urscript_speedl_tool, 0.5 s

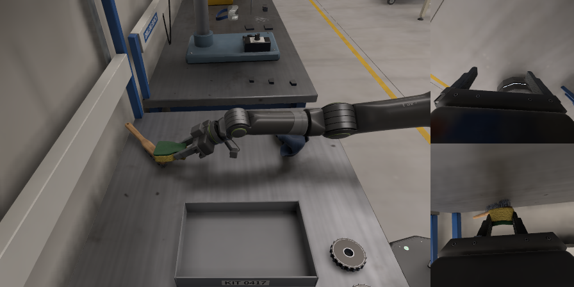R -140 588 670, -85 53 9, -11 0 -99, 40. L 596 862 -88, 0 100 0, -69 0 72, 110. Camera 1547, -3 65 76, 100 5 0

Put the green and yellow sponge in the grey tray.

speedl(in_tool([0.015, -0.001, 0.009, 0.00, -0.01, -0.01]), a=5) # right
rq_move(175) # right
speedl(in_tool([0.000, 0.000, 0.000, 0.00, 0.00, 0.00]), a=5) # left
rq_move(0) # left
